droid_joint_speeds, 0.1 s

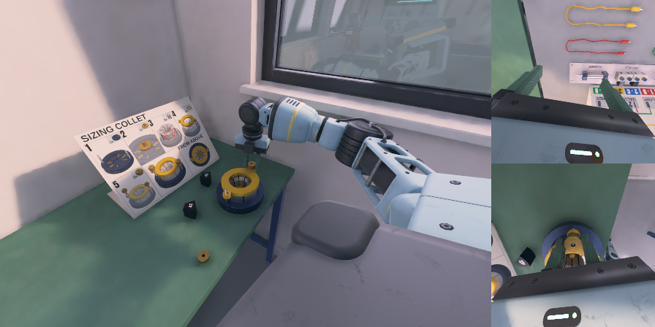R joints 92 60 -66 78 79 -93 -101, 539 -474 99, 0 1 -100, -90 -44 0, 31. L joints 16 114 10 86 114 -93 0, 408 581 306, 0 0 -100, 0 100 0, 110. Torso joints 437. Base. Head -45 38. Camera 158 -61 541, 56 -56 -62, -71 -71 0

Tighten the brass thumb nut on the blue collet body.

[-0.01, 0.02, 0.00, 0.05, -0.02, 0.03, -0.01, 1.00, 0.00, 0.00, 0.00, 0.00, 0.00, 0.00, 0.00, 0.00, 0.000, 0.000, 0.000, 0.00, 0.00, 0.00]
